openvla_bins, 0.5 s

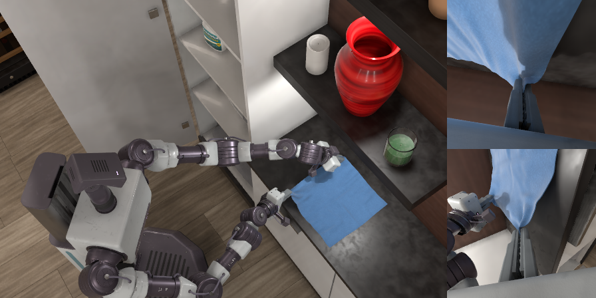R 247 158 2159, 64 -35 69, -22 78 59, 2. L 453 39 2217, 67 11 74, -40 -78 48, 2. Camera 2037, -9 -48 -87

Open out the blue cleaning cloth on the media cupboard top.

113 118 154 129 117 123 0 115 117 153 123 112 118 0
